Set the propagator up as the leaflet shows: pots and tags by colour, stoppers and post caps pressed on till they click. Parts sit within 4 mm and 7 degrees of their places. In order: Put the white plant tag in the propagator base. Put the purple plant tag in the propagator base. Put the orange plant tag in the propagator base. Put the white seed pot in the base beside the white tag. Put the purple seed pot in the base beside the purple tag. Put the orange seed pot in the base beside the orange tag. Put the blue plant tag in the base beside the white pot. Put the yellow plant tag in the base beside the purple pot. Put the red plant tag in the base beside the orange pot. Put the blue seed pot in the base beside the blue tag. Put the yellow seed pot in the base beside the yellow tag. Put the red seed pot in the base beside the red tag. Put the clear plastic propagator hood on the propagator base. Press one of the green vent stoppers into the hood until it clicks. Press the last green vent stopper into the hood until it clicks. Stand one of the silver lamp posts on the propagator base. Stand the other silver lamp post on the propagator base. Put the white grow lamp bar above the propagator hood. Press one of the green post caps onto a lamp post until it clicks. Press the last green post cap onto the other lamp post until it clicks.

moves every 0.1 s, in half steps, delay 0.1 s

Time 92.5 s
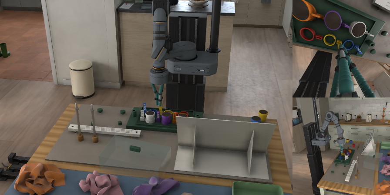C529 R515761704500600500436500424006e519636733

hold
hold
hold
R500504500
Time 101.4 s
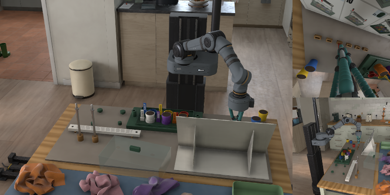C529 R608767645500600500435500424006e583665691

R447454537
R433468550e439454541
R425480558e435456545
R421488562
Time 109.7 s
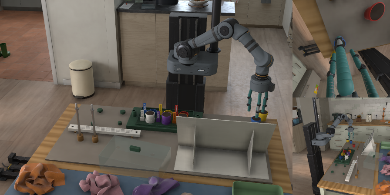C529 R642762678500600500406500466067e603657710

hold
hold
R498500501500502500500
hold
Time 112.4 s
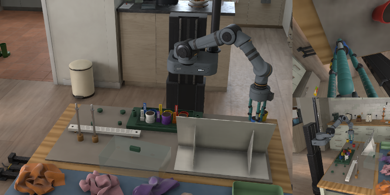C529 R642774677500600500406500466049e606664707

R500462500
R500436500
R500416500
R495406502
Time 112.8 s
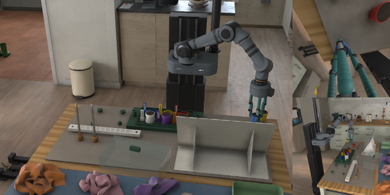C529 R642766677500600500406500466049e604660709

R486408504
R464430508
R438458513
R413482517
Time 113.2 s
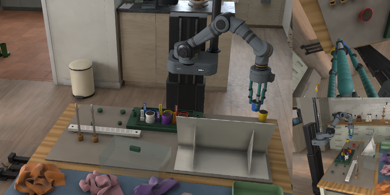C529 R639747678500600500406500466049e598649713

R400496521
R394500524
R396500523
R396500523
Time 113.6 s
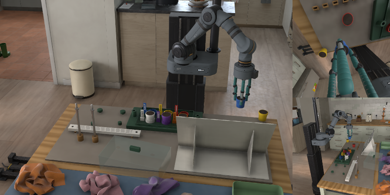C529 R618745682501600499406500466049e581641718

R395500521
R395500521
R394500522
R394498524
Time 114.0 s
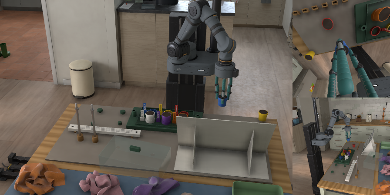C529 R595745687500600500406500466049e565635723

R396498523500502500500
R395500521
R395500521501500502500
R395500521
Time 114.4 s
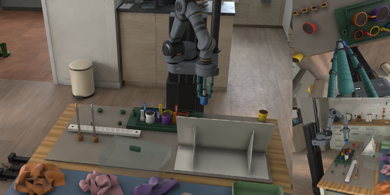C529 R571745692501600499406501466049e549632731

R395500521
R396500523
R396500523
R395500521
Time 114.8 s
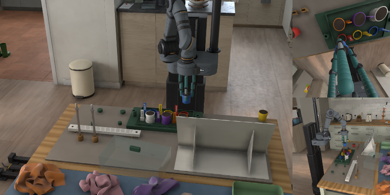C529 R548745697501600500406501466049e536630738

R395500521e448502530
R395500521e449504528
R395500521
R402504520
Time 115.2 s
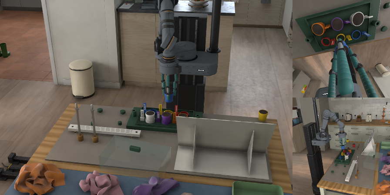C529 R525745702501600500406501466049e524630744

R413512517
R441534511
R471554504
R491562500
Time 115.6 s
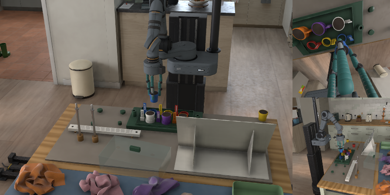C529 R507749706501600500406501466049e516632745

R500556500
R501538502
R500522500498500501500
R500512500
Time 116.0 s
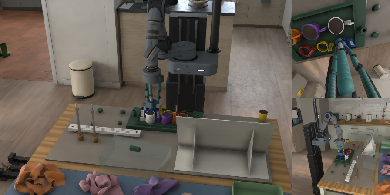C529 R506761706500600500406500466049e513637736

R500506500
hold
hold
hold
R502504499
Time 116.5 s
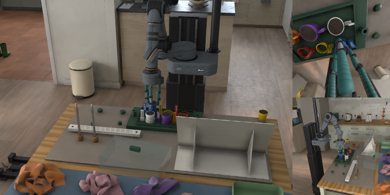C529 R505763706500600500406500466049e513637734

R502508499
R500510500
R500510500
R501510502
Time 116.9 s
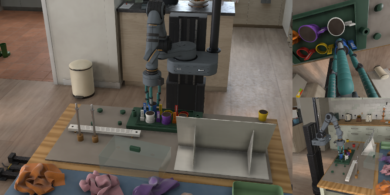C529 R506764706500600500406500466049e512638733

R500510500
R500512500
R500512500
R500510500
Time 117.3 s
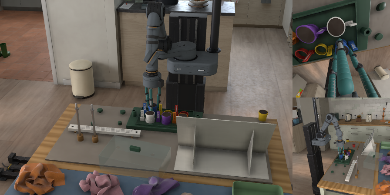C529 R506767706500600500406500466049e512640731

R500508500
hold
R500500500
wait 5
R500500500500500500515
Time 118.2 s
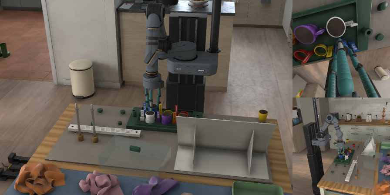C529 R506768706500600500406500466049e512640730

R500500500500500500510
hold
hold
hold
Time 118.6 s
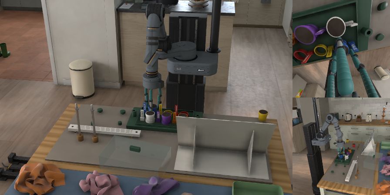C529 R506768706500600500406500466059e512641730

hold
R500484500
R504466500500500500508
R515450500
R532442499
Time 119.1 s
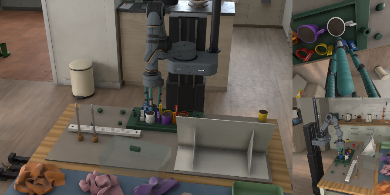C529 R506764706500600500406500466060e513638733

R557448496
R576460494
R592472494
R600482494e544494504
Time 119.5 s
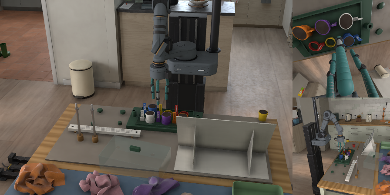C529 R517753705500600499406499466067e521632741

R605492494e540500497
R603498495e541504488
R602500493
R604500493
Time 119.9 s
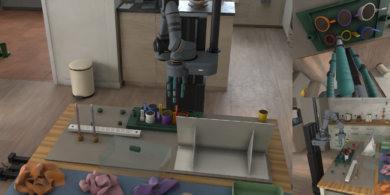C529 R540751704499600499406499466067e531631740

R606500492
R605500494501500497500
R603500495
R602500493
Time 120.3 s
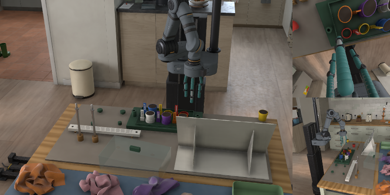C529 R563751702499600500406499466067e543632735

R604502493
R604500493
R602500493
R602500493
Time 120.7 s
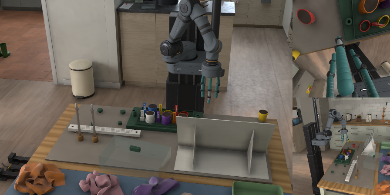C529 R585751700499600500406499466067e558634730

R602500493
R602500493
R602500493
R602500493
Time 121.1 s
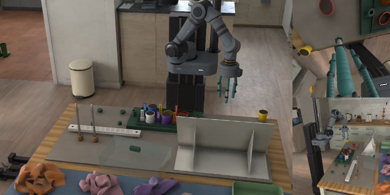C529 R608751699499600500406499466067e573638726

R602500493
R601502492
R601504492
R602508493
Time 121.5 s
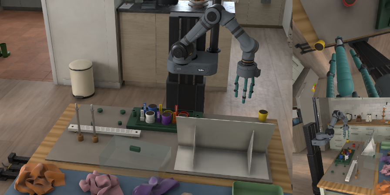C529 R631751697499600500406500466067e590644723

R598518493
R587528494
R562536496
R536540497
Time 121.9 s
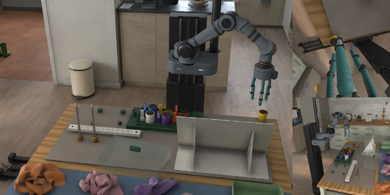C529 R652755696499600500406499466067e607652721

R514534498
R501522497
R497514499
R500508500
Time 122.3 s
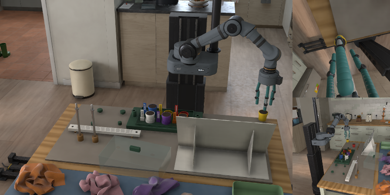C529 R657762696500600500406500466067e613658719

R500504500
hold
hold
hold
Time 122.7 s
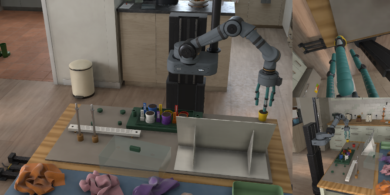C529 R657763696500600500406500466067e613658719

R499504492
R498510486
R500522489
R501534497
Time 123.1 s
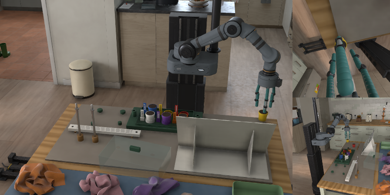C529 R657765694500600500406500466067e613659718

R500538500
R500534500
R500524500
R500516500
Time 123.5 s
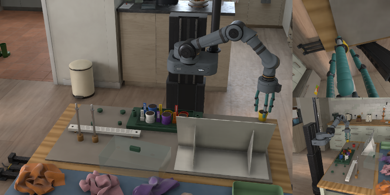C529 R657772694500600500406500466067e615663717

R500508500
R500504500
R500502500
hold
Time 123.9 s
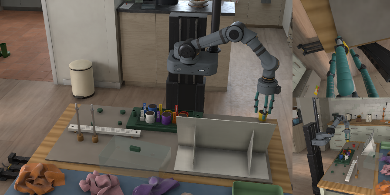C529 R657774694500600500406500466067e615665717

R500500500500500500479
hold
hold
hold
hold
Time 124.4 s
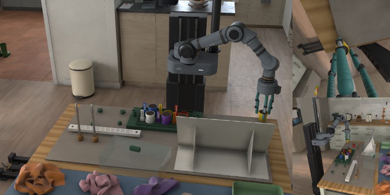C529 R657774694500600500406500466054e615665717

hold
hold
hold
R500484500
R500462500
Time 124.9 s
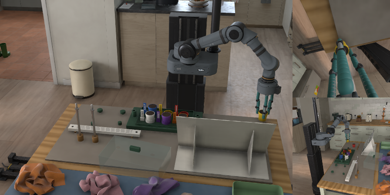C529 R657774694500600500406500466049e615665717

R500436500
R498416501
R495404502
R486406502
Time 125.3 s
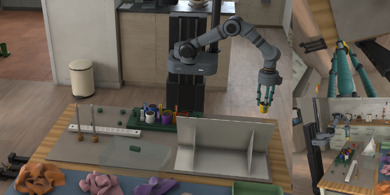C529 R657758694501600499406500466049e612657719

R460432503
R434460504
R410482505
R396494507503500501500
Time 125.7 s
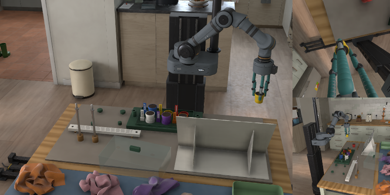C529 R646745694501600499406500466049e602647722

R391500507
R393500506
R393500506
R391500507
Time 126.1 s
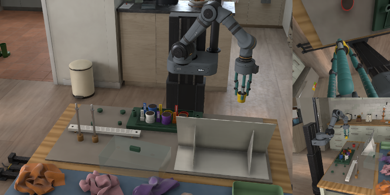C529 R622745696501600499406501466049e584640724

R391500507
R391500507
R393500506
R393500506
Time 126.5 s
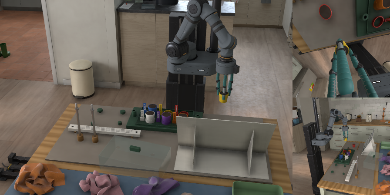C529 R598745697501600500406501466049e566634728

R393500506
R393500506
R393498506
R393498506
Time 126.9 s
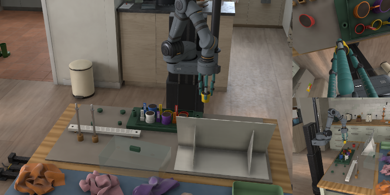C529 R574745699501600500406501466049e551631733

R391500507
R391500505
R392500505
R393500506
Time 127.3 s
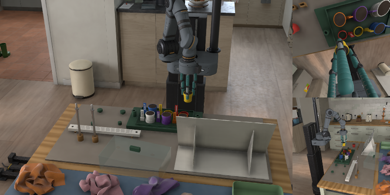C529 R550745700501600500406501466049e537630739

R400504506499500503500e452506520
R410512505
R438532504
R470554501
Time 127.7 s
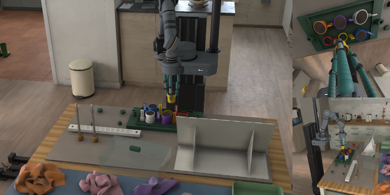C529 R529747702501600500406501466049e527631743

R490562498
R497556499
R501538502
R501522502
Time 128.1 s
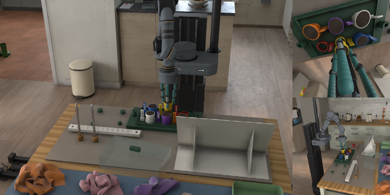C529 R527760702500600501406500466049e525635733

R502512499
R502506499
hold
hold
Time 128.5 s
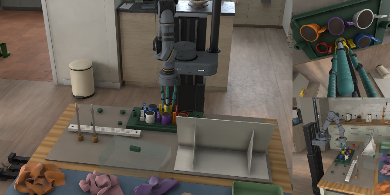C529 R527762702500600500406500466049e526637730

hold
R500502500
R500506500
R500508500
R500510500
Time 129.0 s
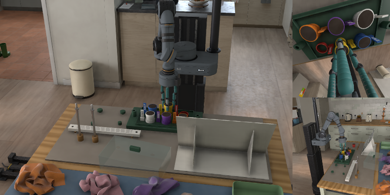C529 R527763702500600500406500466049e526637730

R500510500
R498510501
R498510501
R500510500
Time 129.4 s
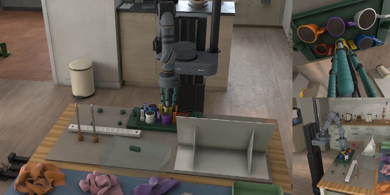C529 R527766702500600500406500466049e526638728

R500512500
R500512500
R500506500
hold
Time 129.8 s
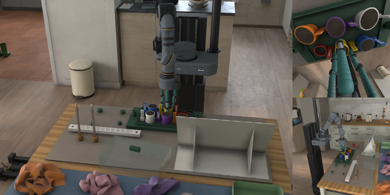C529 R527768702500600500406500466049e526640725

R500500500
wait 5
R500500500500500500515
R500500500500500500510
hold
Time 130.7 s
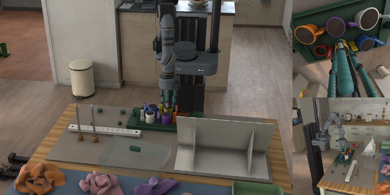C529 R527768702500600500406500466050e526640725

hold
hold
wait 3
R500484500
R504466498500500500508
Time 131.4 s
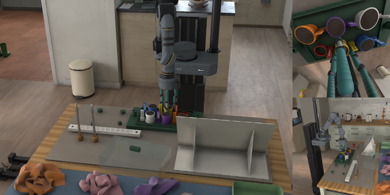C529 R527768702500600500406500466059e526640725

R516448493
R531442486
R554448473
R574458464
